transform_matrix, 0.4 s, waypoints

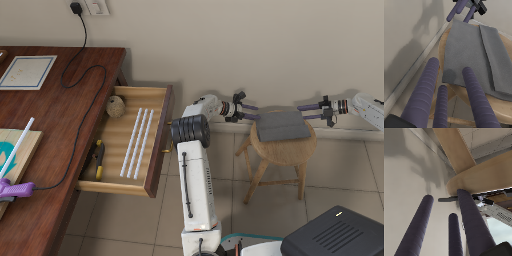R 782 -140 458, 11 90 -42, -89 -10 -45, 44. L 748 73 462, 16 -89 -43, -82 -36 45, 44. Camera -5 210 1460, 55 13 -83, 12 -99 -8
right matrix: 0.448 -0.887 0.111 0.782 -0.425 -0.103 0.899 -0.140 -0.786 -0.450 -0.423 0.458; gripper: 0.044
left matrix: 0.555 -0.817 0.157 0.748 -0.276 -0.359 -0.891 0.073 0.785 0.451 -0.425 0.462; gripper: 0.044

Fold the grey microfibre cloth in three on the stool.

right matrix: 0.448 -0.887 0.112 0.781 -0.426 -0.102 0.899 -0.129 -0.786 -0.450 -0.423 0.457
left matrix: 0.555 -0.817 0.158 0.749 -0.276 -0.360 -0.891 0.064 0.785 0.451 -0.425 0.462
